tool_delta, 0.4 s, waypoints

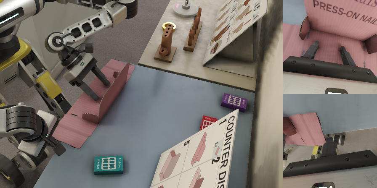R -240 740 493, 8 93 35, -37 35 -86, 0. L -118 736 705, 65 71 -28, -40 0 -92, 66. Base. Camera 753, 2 73 68, 100 -3 0

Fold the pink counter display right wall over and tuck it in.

R502504523526500498501 L494500506500498500501
